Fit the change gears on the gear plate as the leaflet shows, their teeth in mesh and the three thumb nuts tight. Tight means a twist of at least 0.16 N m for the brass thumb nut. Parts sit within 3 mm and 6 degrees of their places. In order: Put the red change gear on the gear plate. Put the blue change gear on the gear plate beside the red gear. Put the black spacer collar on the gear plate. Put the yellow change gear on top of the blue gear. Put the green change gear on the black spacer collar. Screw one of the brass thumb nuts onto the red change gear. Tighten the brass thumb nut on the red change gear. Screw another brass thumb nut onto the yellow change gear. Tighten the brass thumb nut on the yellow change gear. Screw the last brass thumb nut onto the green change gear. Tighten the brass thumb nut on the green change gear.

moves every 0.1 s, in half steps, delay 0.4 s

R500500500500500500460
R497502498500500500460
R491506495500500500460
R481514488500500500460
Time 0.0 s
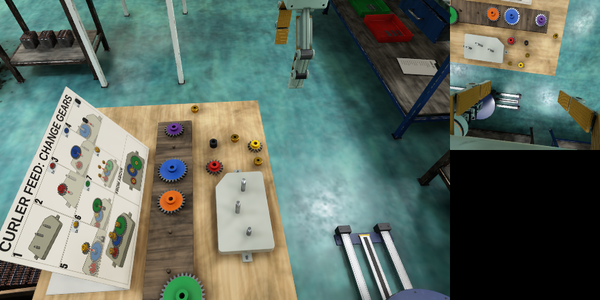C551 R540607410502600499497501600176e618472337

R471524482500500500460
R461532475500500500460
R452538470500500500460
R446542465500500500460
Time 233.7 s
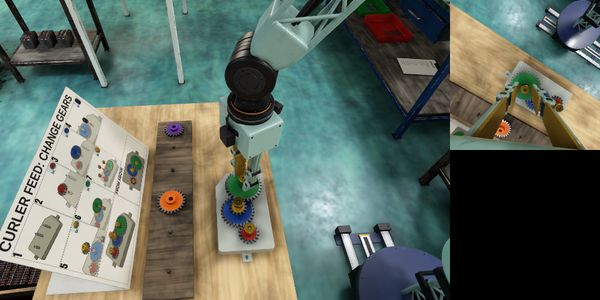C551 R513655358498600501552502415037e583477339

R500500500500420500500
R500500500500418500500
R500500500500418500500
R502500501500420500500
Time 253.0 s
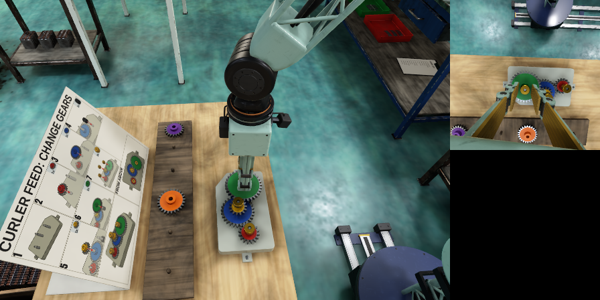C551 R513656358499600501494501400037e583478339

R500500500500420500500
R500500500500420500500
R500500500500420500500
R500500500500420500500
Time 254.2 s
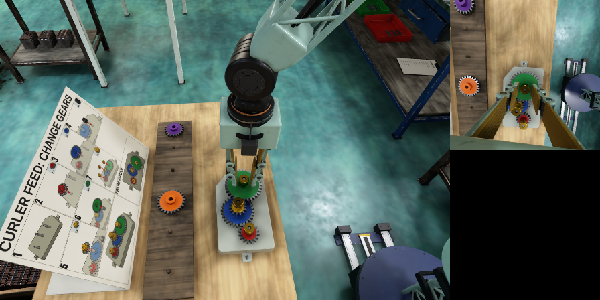C551 R512656358498600499600502503037e583478339

R500500500500420500500
R500500500500420500500
R500500500500420500500
R500500500500422500500
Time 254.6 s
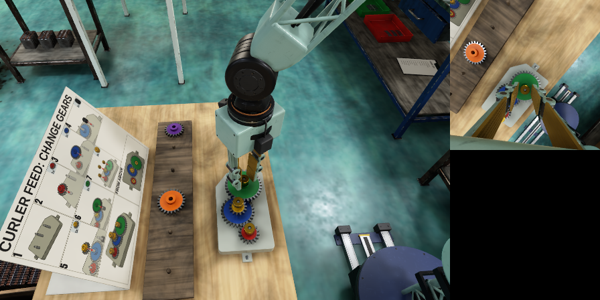C551 R512656357499600498581502559037e583478339

R500500500500432500500
R500500500500446500500
R500500500500466500500
hold
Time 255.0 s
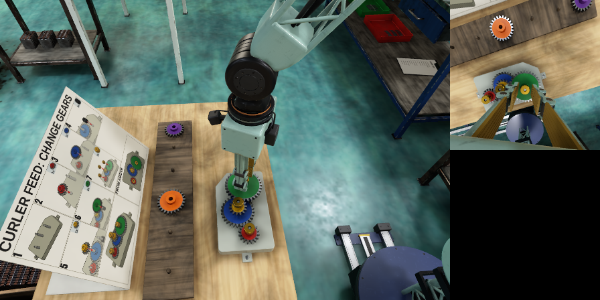C551 R512656357501600498532502595037e583478339

hold
R500500500500502500479
hold
hold
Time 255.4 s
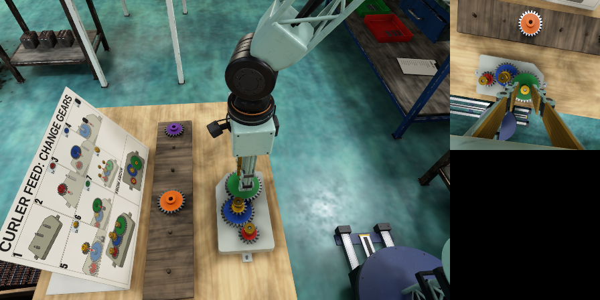C551 R513656357501600498491502600037e583478339

hold
hold
hold
hold
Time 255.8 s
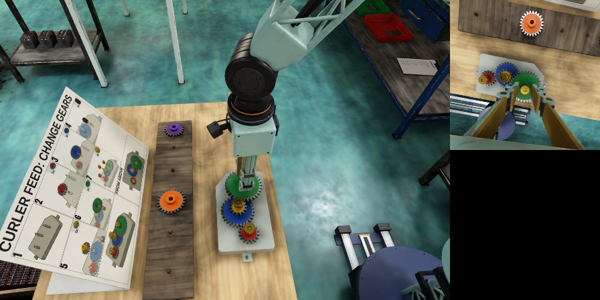C551 R513656357501600498491502600032e583478339

hold
R500500500500514500500
R500500500500532500500
R500500500500552500500
R500500500500566500500
R500500500500572500500
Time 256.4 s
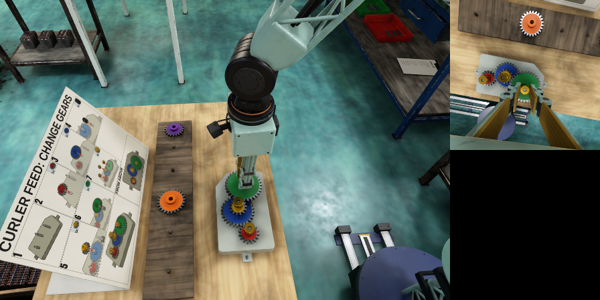C551 R513656357501600498491502600025e583478339

R500500500500572500500
R500500500500570500500
R500500500500570500500
R500500500500572500500
